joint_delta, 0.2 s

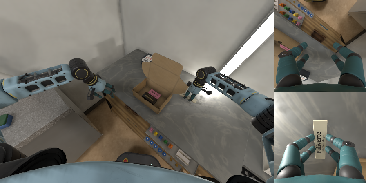R joints 67 44 -80 68 77 -78 -125, 557 -308 41, 0 0 -100, -86 51 0, 25, tips 19 -20 130, 19 21 131, -19 21 131, -19 -21 130. L joints 73 71 -81 120 82 -71 -42, 442 231 146, 17 -21 -96, 3 98 -20, 64, tips 19 40 131, 19 -41 131, -19 -40 131, -19 40 131. Torso joints 683. Base. Head 7 53. Camera 128 9 615, 60 7 -80, 12 -99 0

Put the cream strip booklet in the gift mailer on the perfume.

R499563506578506488514485t500520491i500467483m500468484r500530485 L500501500502499500501501t500500499i500500500m500500500r500499499 B500500500 E501500
